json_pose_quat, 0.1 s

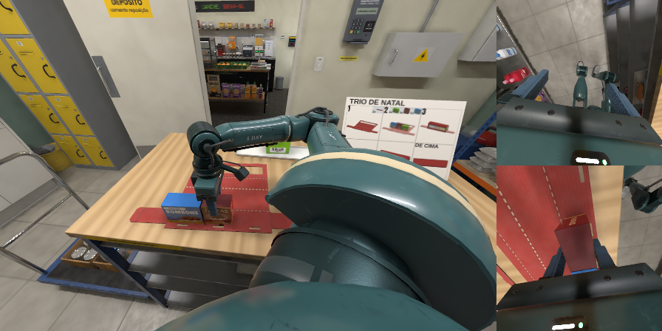R 337 -269 74, 0 0 -100, -54 84 0, 49. L 355 218 191, 0 0 -100, 0 -100 0, 110. Base. Head -54 38. Camera 80 -70 453, 46 -64 -61, -81 -58 0
{"right": {"position": [0.337, -0.269, 0.074], "rotation": [0.001, 0.280, -0.960, 0.001], "gripper": 0.049}, "left": {"position": [0.355, 0.218, 0.191], "rotation": [0.000, 1.000, 0.000, 0.000], "gripper": 0.110}, "base": [0.000, 0.000, 0.000], "head": [-0.951, 0.659]}

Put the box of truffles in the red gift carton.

{"right": {"position": [0.337, -0.269, 0.070], "gripper": 0.043}}
